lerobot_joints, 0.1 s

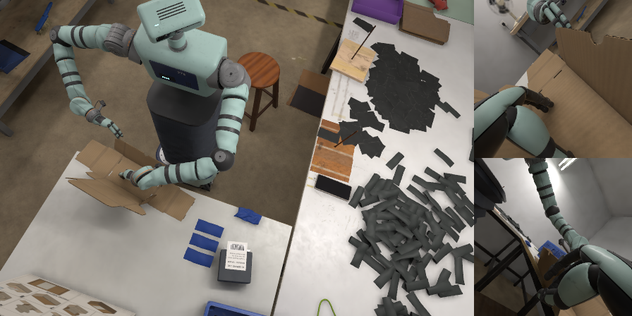R joints -1 76 -28 120 -24 38 48, 333 -205 782, 22 63 -74, 25 70 67, 8, tips 13 27 105, 18 53 106, 3 41 105. L joints 83 31 -79 79 -92 54 124, 499 -54 764, 0 0 -100, 11 99 0, 81, tips 12 9 104, 18 -87 105, 4 -88 105. Torso joints 175. Base. Camera 819 379 1992, -42 -4 -91, -30 95 10
{"right_j1.pos": -1.4, "right_j2.pos": 75.7, "right_j3.pos": -27.9, "right_j4.pos": 119.7, "right_j5.pos": -23.5, "right_j6.pos": 38.0, "right_j7.pos": 47.9, "right_grip.pos": 10, "right_thumb_x.pos": 13.0, "right_thumb_y.pos": 26.9, "right_thumb_z.pos": 104.9, "right_index_x.pos": 17.8, "right_index_y.pos": 53.4, "right_index_z.pos": 105.7, "right_middle_x.pos": 3.1, "right_middle_y.pos": 41.4, "right_middle_z.pos": 105.2, "left_j1.pos": 82.8, "left_j2.pos": 30.6, "left_j3.pos": -79.3, "left_j4.pos": 79.1, "left_j5.pos": -92.3, "left_j6.pos": 53.5, "left_j7.pos": 123.7, "left_grip.pos": 100, "left_thumb_x.pos": 12.3, "left_thumb_y.pos": 8.7, "left_thumb_z.pos": 103.7, "left_index_x.pos": 17.7, "left_index_y.pos": -86.6, "left_index_z.pos": 104.9, "left_middle_x.pos": 3.6, "left_middle_y.pos": -87.9, "left_middle_z.pos": 105.1, "t1.pos": 175.0, "forward.pos": 0.0, "left.pos": 0.0, "turn_left.pos": 0.0}

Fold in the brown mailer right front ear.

{"right_j1.pos": 2.7, "right_j2.pos": 73.4, "right_j3.pos": -32.3, "right_j4.pos": 120.8, "right_j5.pos": -24.9, "right_j6.pos": 33.3, "right_j7.pos": 50.8, "right_grip.pos": 0, "right_thumb_x.pos": 13.1, "right_thumb_y.pos": 32.9, "right_thumb_z.pos": 104.9, "right_index_x.pos": 17.8, "right_index_y.pos": 47.4, "right_index_z.pos": 105.7, "right_middle_x.pos": 3.1, "right_middle_y.pos": 42.0, "right_middle_z.pos": 105.9, "left_j1.pos": 82.9, "left_j2.pos": 30.5, "left_j3.pos": -79.5, "left_j4.pos": 79.0, "left_j5.pos": -92.5, "left_j6.pos": 53.6, "left_j7.pos": 123.9, "left_grip.pos": 100, "left_thumb_x.pos": 12.3, "left_thumb_y.pos": 8.8, "left_thumb_z.pos": 103.7, "left_index_x.pos": 17.6, "left_index_y.pos": -87.0, "left_index_z.pos": 104.7, "left_middle_x.pos": 3.5, "left_middle_y.pos": -91.1, "left_middle_z.pos": 105.0, "t1.pos": 174.9, "forward.pos": 0.0, "left.pos": -0.1, "turn_left.pos": 0.0}
